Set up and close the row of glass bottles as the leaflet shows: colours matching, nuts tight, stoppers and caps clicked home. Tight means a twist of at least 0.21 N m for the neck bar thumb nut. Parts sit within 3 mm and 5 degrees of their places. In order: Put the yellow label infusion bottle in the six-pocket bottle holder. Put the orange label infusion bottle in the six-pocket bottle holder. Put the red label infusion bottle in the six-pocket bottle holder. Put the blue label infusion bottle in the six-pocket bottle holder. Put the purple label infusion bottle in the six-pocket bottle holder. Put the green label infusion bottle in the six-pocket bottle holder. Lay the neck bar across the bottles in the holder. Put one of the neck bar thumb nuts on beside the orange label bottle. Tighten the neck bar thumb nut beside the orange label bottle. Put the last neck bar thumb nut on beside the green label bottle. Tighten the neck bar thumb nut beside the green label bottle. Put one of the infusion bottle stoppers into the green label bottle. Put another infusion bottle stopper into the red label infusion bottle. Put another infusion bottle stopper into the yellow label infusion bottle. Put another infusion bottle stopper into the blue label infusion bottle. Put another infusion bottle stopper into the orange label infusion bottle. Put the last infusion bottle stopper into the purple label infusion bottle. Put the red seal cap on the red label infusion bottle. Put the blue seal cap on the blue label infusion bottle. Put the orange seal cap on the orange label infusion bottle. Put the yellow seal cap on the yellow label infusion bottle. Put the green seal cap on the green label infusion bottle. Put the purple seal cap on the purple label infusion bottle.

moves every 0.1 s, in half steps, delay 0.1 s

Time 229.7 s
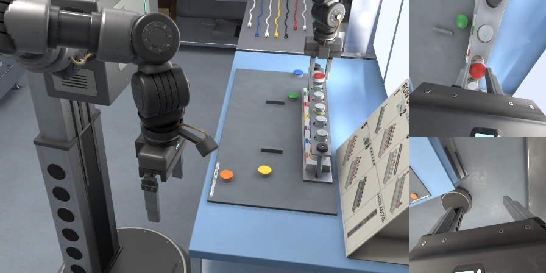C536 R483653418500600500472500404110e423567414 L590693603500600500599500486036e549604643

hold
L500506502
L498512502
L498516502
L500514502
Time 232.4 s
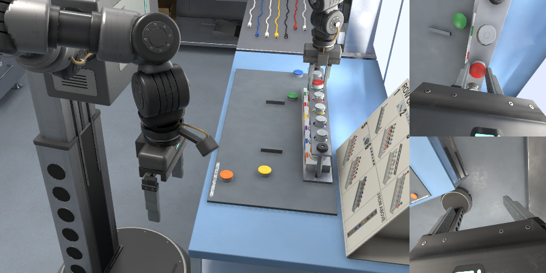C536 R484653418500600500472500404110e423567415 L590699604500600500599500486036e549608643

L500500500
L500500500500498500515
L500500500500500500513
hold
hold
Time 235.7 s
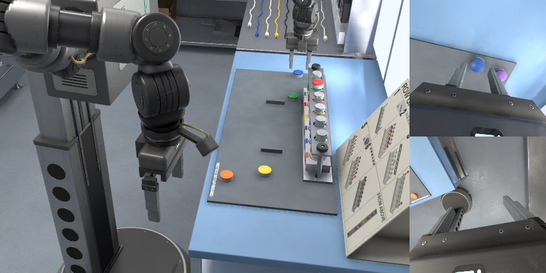C536 R484653418500600500472500404110e423567414 L588720670501600500599499486049e534620677

L500530500
L502526500
L500516500
hold
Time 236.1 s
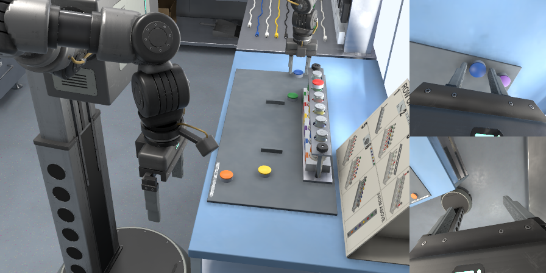C536 R484653418500600500472500404110e423567414 L587726670500600500599500486049e534623675

hold
hold
hold
L500500500500500500478
hold
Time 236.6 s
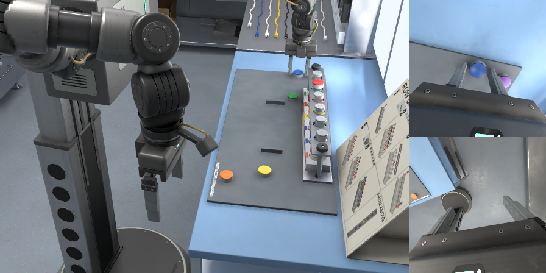C536 R483653418500600500472500404110e423567414 L587726670500600500599499486049e534624675

hold
hold
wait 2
L500498500
L500488500
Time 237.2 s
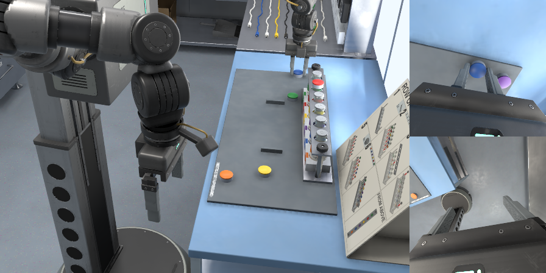C536 R483653418500600500472500404110e423567414 L587726670500600500599499486036e534624675

L500474500
L500448500
L500426498
L498412482
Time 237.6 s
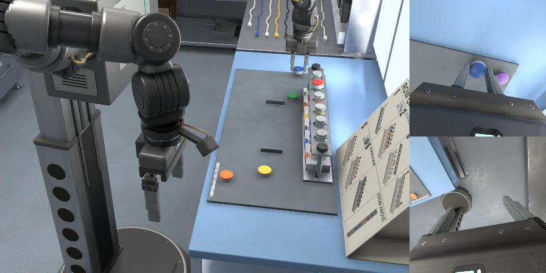C536 R484653418500600500472500404110e423567414 L588720670501600500599499486036e533620677

L497412460
L497422438e505452489
L497434418
L497448406
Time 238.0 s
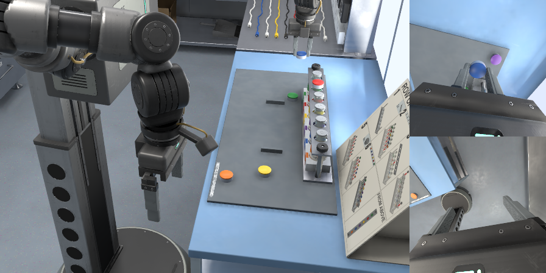C536 R483653418500600500472500404110e423567414 L587704664501600499599499486036e532610679

L497458402500500502500
L496466398
L496472396e528472448
L496476394e529468440
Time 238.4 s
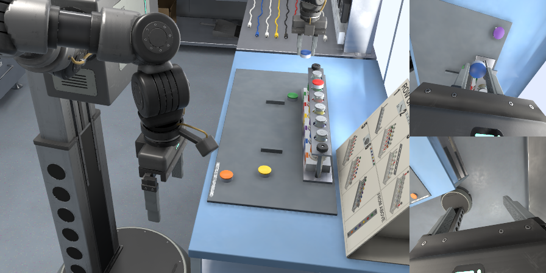C536 R483653418500600500472500404110e423567414 L586692642501600500599499486036e536605671

L496478394e529476438
L496482394e529486436
L496486392e528486430
L496490394e526482425
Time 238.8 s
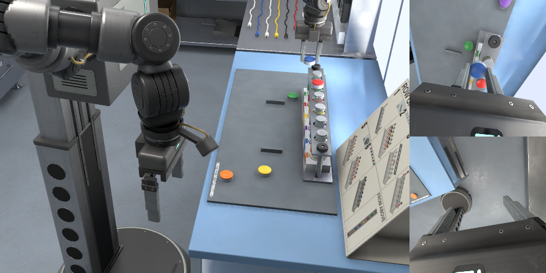C536 R483653418500600500472500404110e423567415 L586687619500600500599500486036e543600658

L496490394e523478417
L496492394e521486415
L496494392e519498415
L496498392e516502412
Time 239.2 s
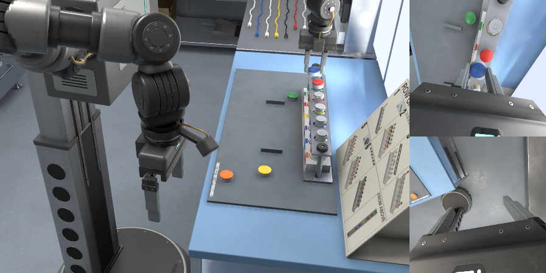C536 R484653418500600500472500404110e423567415 L585686599500600500599500486036e548596641

L496502394e512504408
L498504392
L496506396
L496510396
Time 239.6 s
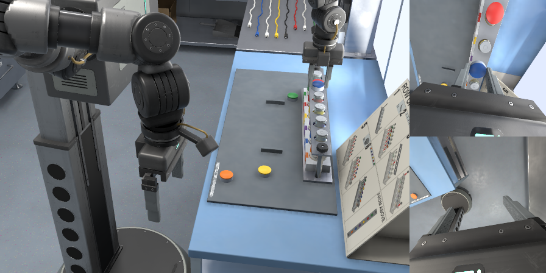C536 R484653418500600500472500404110e423567415 L584686574500600500599500486036e550597621

L497518406
L498524428
L497528456
L500522482
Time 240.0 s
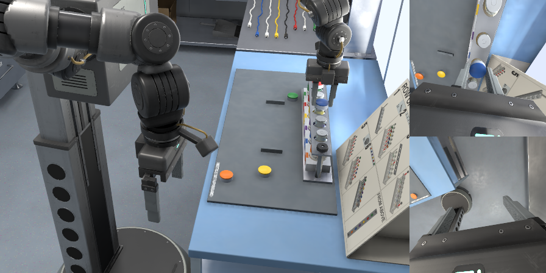C536 R483653417500600500472500404110e423567415 L583689555500600500599500486036e550602602

L500516498
L500510502
hold
hold
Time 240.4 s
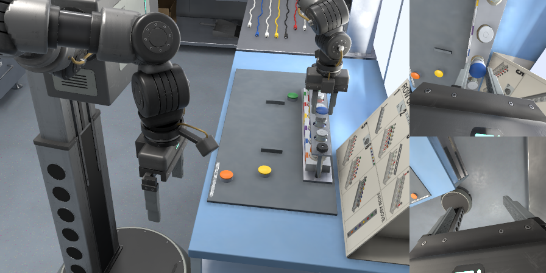C536 R484653418500600500472500404110e423567415 L583693551500600500599500486036e550605599

L500500500
hold
hold
hold
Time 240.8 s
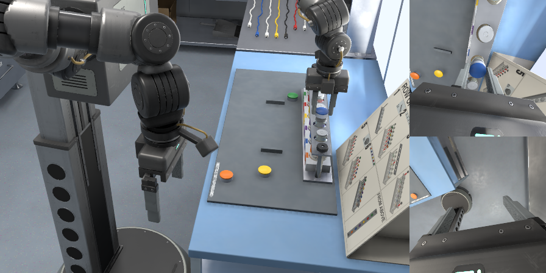C536 R483653418500600500472500404110e423567414 L583693551500600500599500486036e550605599

hold
L500508502
L500514504
L500516504
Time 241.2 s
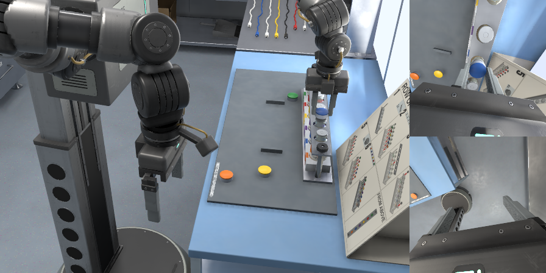C536 R483653418500600500472500404110e423567414 L583695552500600500599500486036e550605599

L500514502
L500512500
L500512498
L500512500
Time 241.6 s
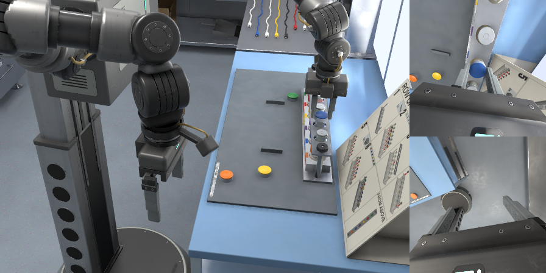C536 R484653418500600500472500404110e423567414 L583697552500600500599500486036e550607599

L500514500
L500514502
L500512500
hold
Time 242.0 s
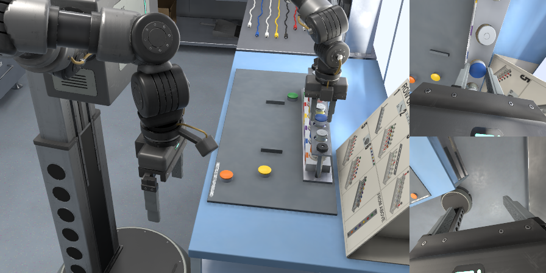C536 R483653418500600500472500404110e423567414 L583699552500600500599500486036e550609599

hold
hold
L500504502
L500496502
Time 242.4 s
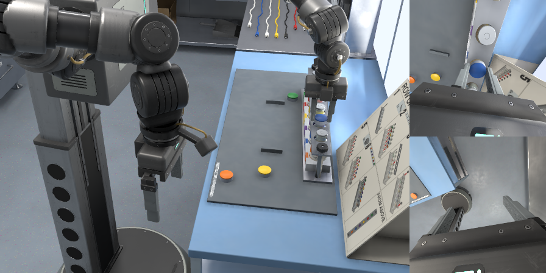C536 R483653418500600500472500404110e423567414 L583699552500600500599500486036e550609599

L500492502
L500490500
hold
hold
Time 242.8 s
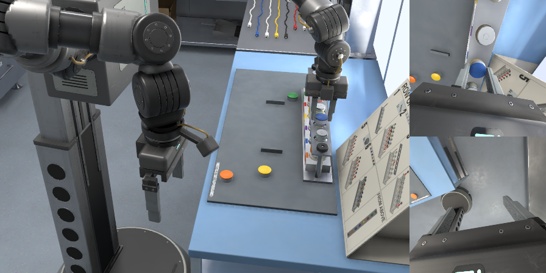C536 R484653418500600500472500404110e423567415 L583699552500600500599500486036e550608599

hold
hold
L500504500
L500508500
hold
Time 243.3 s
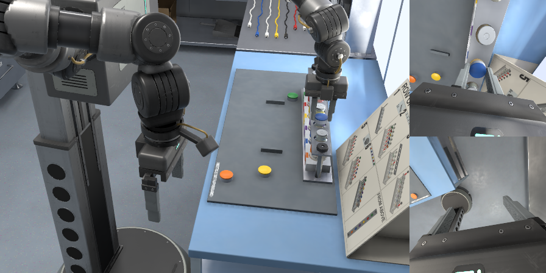C536 R484653418500600500472500404110e423567415 L583699552500600500599500486036e550608599

hold
L500500502500500500514
L500500502500500500513
hold
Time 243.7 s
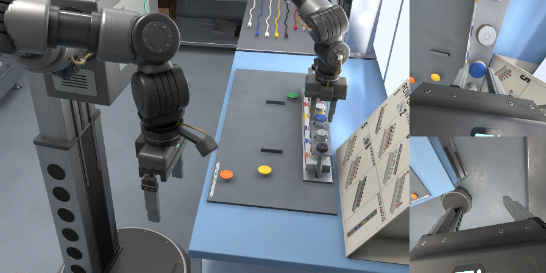C536 R483653418500600500472500404110e423567414 L583699552500600500599500486047e550609599

L500500500
L500498500
L500488500e498484498
L496474498
L479466490
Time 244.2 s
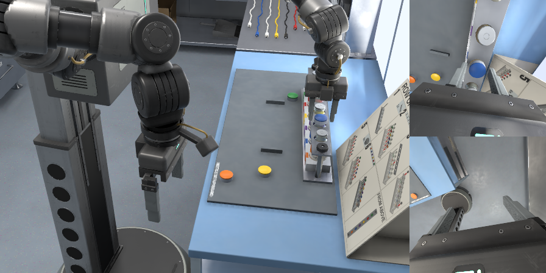C536 R484653418500600500472500404110e423567414 L584699552500600500599500486049e550608599

L458468481
L430480468
L408494456
L398508451e496500480
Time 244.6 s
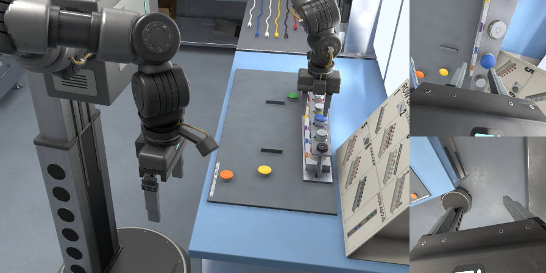C536 R483653418500600500472500404110e423567415 L575693548500600500599500486049e549603600

L398516451e490492467
L398520451e487494455
L398524453
L398530453
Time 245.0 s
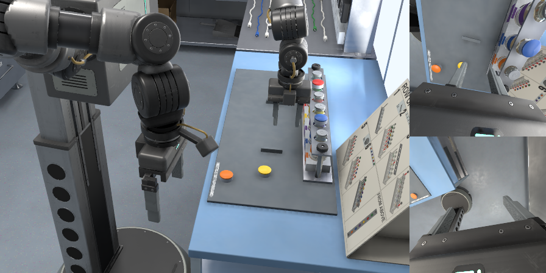C536 R483653418500600500472500404110e423567415 L554695537501600500599499486049e548602593

L402534455
L402538453
L404542454
L411550458
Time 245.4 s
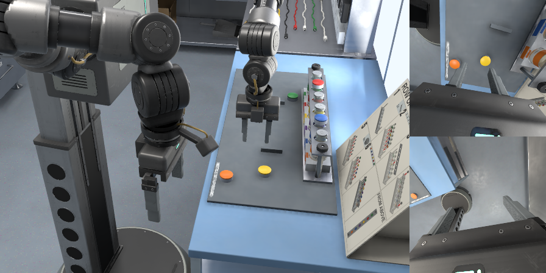C536 R484653418500600500472500404110e423567414 L532702527501600500599499486049e544608581

L421558463
L447556476e477544456
L472550487e485536474
L489536495e493530491
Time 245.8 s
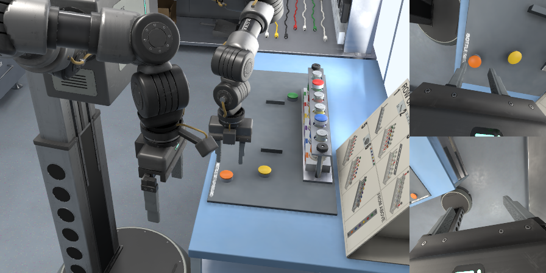C536 R483653417500600500472500404110e423567414 L516714520500600500599500486049e538618569

L498520500e500526504
L500508502
hold
L500502500
